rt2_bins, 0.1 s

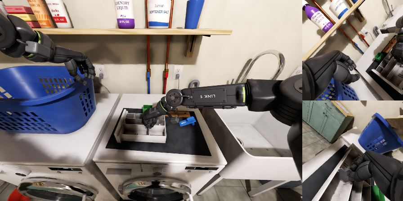R 452 64 89, 0 8 -100, -7 99 8, 0, tips 12 33 104, 16 43 106, 3 43 105, -10 38 103, -23 40 92. L 425 264 337, 19 -4 -98, -96 20 -19, 18, tips 13 -24 105, 18 -55 105, 4 -55 105, -10 -55 102, -23 -57 91. Base. Camera 140 13 480, 80 10 -59, 13 -99 0

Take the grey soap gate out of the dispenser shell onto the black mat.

0 127 128 137 128 128 128 255 128 129 127 128 127 128 128 126 128 128 128 128 128 128 128 128 128 128 128 128 128 197 128 128 128 128 128 128 128 128 128 128 128 128 128 128 128 128 128 128
